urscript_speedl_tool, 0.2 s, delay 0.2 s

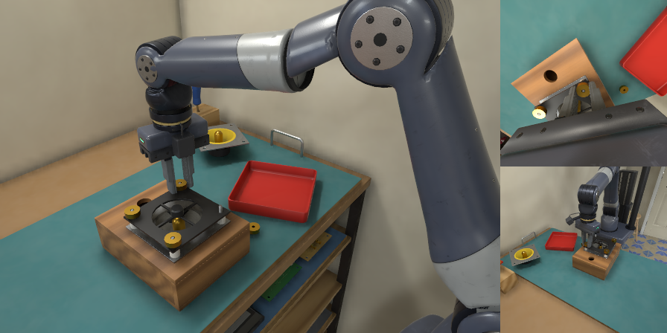R -128 388 563, 1 100 0, 81 0 59, 23. Camera 511, 0 53 85, 100 0 0

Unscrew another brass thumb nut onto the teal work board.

speedl(in_tool([-0.001, 0.002, -0.001, 0.01, 0.01, -0.05]), a=5)
rq_move(177)
